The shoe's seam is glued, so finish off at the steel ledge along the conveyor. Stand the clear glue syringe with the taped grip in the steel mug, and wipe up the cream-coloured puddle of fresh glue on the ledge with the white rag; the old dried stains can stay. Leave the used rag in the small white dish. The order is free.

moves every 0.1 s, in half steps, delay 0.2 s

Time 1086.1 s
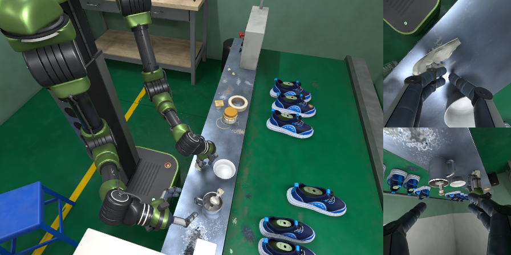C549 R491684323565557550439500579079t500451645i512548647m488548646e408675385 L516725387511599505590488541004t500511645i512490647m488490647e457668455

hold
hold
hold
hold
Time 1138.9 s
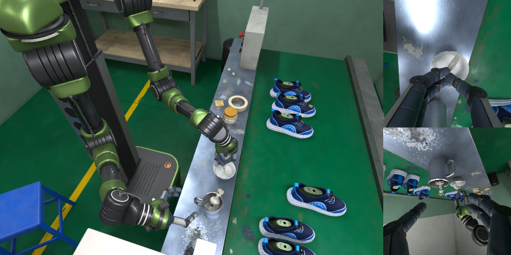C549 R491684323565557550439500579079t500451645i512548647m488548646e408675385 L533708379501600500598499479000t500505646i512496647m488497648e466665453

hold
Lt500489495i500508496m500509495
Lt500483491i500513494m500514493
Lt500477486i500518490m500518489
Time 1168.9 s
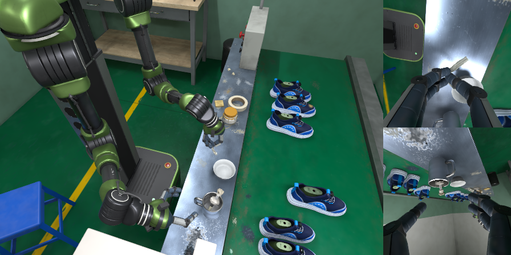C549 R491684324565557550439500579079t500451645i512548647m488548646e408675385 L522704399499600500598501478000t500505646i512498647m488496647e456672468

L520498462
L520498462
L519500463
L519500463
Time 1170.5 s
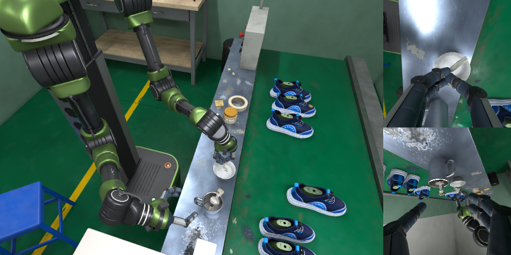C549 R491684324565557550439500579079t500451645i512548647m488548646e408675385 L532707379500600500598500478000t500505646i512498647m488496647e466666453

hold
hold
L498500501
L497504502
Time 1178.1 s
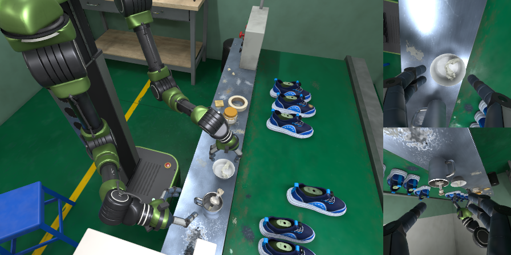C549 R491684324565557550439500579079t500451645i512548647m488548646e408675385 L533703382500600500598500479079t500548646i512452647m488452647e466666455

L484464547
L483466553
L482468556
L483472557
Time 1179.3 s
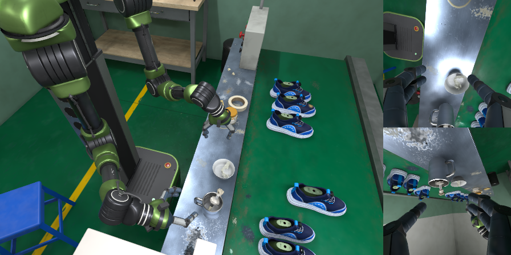C549 R491684324565557550439500579079t500451645i512548647m488548646e408675385 L526691405500600500598500479079t500548646i512452647m488452647e458672469

L489494537
L492496524
hold
L497498507
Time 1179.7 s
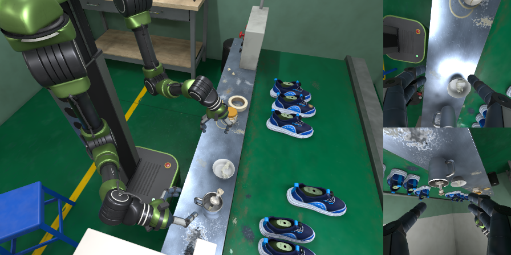C549 R491684324565557550439500579079t500451645i512548647m488548646e408675385 L524690411500600500598500479079t500548646i512452647m488452647e455673472

hold
hold
hold
hold
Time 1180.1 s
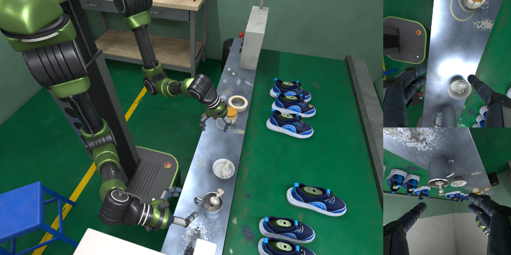C549 R491684324565557550439500579079t500451645i512548647m488548646e408675385 L524690412500600500598500479079t500548646i512452647m488452647e455673473

hold
hold
hold
hold
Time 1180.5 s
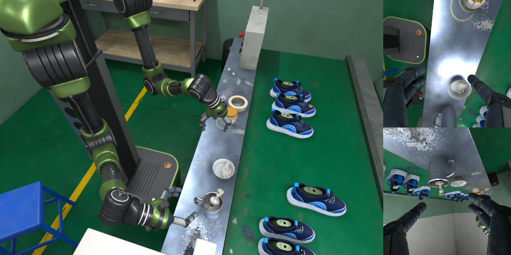C549 R491684324565557550439500579079t500451645i512548647m488548646e408675385 L524690412500600500598500479079t500548646i512452647m488452647e455673473

hold
hold
hold
hold
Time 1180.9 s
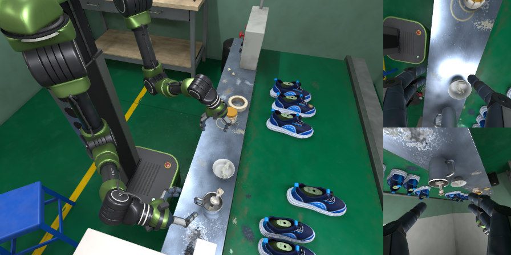C549 R491684324565557550439500579079t500451645i512548647m488548646e408675385 L524690412500600500598500479079t500548646i512452647m488452647e455673473

hold
hold
hold
hold
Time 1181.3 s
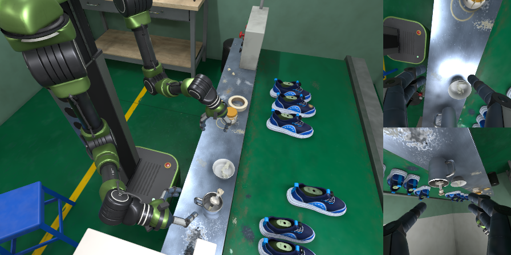C549 R491684324565557550439500579079t500451645i512548647m488548646e408675385 L524690412500600500598500479079t500548646i512452647m488452647e455673473

done
